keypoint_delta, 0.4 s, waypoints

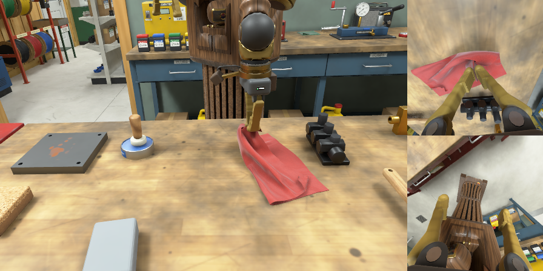R -124 86 1017, 0 100 0, -68 0 73, 100. L 103 305 616, 0 100 0, -13 0 99, 2. Camera 382, -2 47 88, 100 4 0

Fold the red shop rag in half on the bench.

R500500501 L482498492501499496499499504
